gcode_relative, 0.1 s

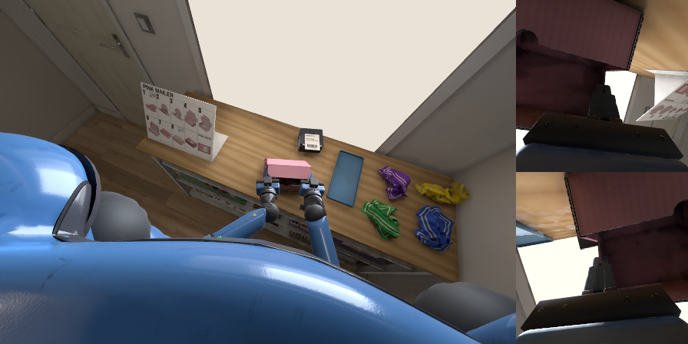R 532 -114 114, 93 14 -33, -14 99 4, 2. L 495 72 112, 92 22 -33, -25 97 -6, 2. Camera 92 16 874, 45 11 -88, 24 -97 0

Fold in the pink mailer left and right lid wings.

T1 G91 G1 X-0.7 Y-0.4 Z-1.9 A0.2 B-1.1 C0.1 S0.0
T2 G91 G1 X-1.0 Y0.1 Z-1.9 A0.2 B-1.1 C-0.1 S0.0
